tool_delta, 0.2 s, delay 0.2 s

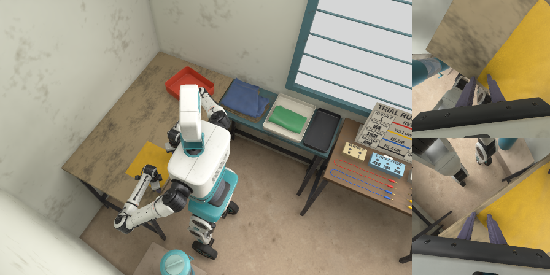R -257 1781 940, -2 100 -1, -96 -3 -29, 34. L -370 1781 726, 0 100 2, -29 -2 96, 34. Base. Camera 2596, -4 85 52, 100 4 0

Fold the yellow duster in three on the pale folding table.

R500501503500500500495 L500501503500500500495
